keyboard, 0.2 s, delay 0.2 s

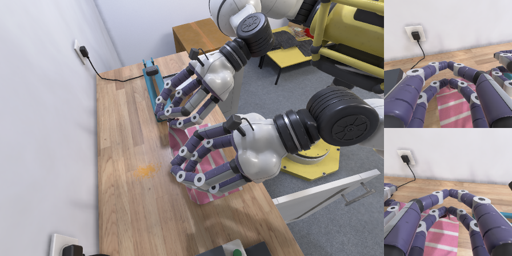R -111 450 394, -78 50 -37, -43 -1 90, 0, tips 29 -6 235, 29 12 236, -29 11 235, -29 -14 236. L -52 450 210, -86 50 -4, -5 0 100, 0, tips 29 8 235, 29 -10 236, -29 -9 235, -29 15 236. Camera 1469, -7 79 60, 100 8 0

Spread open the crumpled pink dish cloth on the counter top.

R> a18 f24 s6 L> a18 f24 s5
